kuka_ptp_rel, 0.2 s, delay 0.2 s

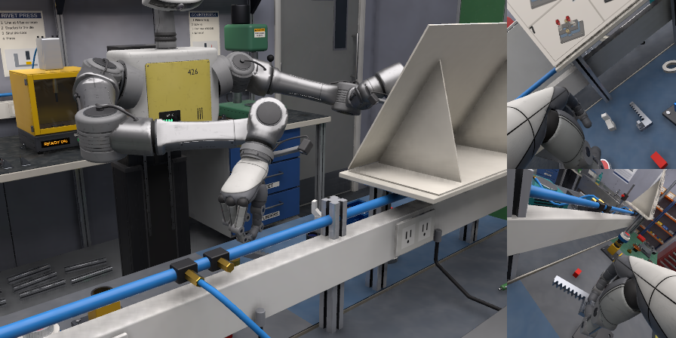R joints 71 38 -65 84 47 -111 122, 757 -235 116, 3 0 -100, 34 -94 1, 0, tips 18 41 122, 19 61 124, 7 49 67, -11 47 60. L joints 44 63 -33 107 53 -75 42, 701 372 144, 0 0 -100, -100 3 0, 19, tips 16 -26 122, 17 -76 123, 7 -47 80, -11 -43 71. Torso joints 706. Camera 1451 -762 501, -76 59 -27, 62 79 -2

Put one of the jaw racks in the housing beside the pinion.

R: PTP_REL {A1 4.69, A2 1.32, A3 -5.51, A4 7.39, A5 3.11, A6 4.80, A7 1.53}
R: GRIP(0.2)
L: PTP_REL {A1 0.60, A2 0.22, A3 0.18, A4 0.06, A5 0.58, A6 -0.56, A7 -0.05}
L: GRIP(19.5)
SET_torso({t1 -6.7})
